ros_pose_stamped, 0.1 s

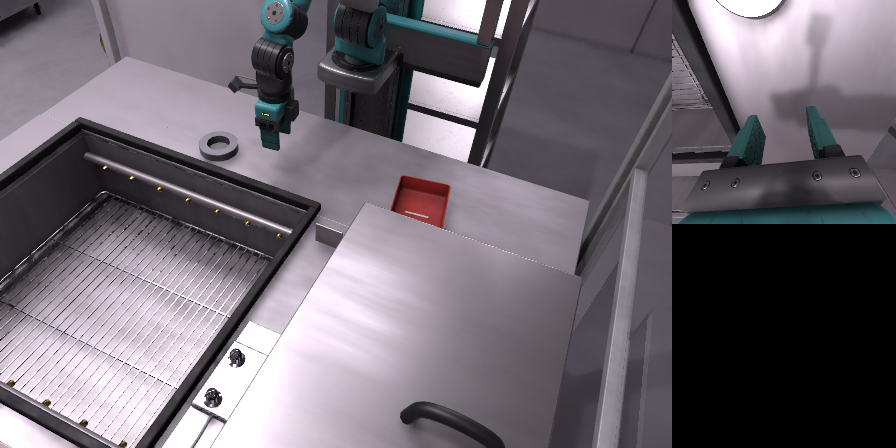R 608 -129 1098, 0 0 -100, -99 -12 0, 53. Camera 1456 380 1852, -64 -27 -72, -42 90 4
pose: {position: {x: 0.6078, y: -0.1293, z: 1.0978}, orientation: {x: -0.747, y: 0.665, z: -0.001, w: 0.003}}
gripper: {position: 0.0525}

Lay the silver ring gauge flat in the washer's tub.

pose: {position: {x: 0.6053, y: -0.1833, z: 1.0957}, orientation: {x: -0.747, y: 0.665, z: -0.002, w: 0.000}}
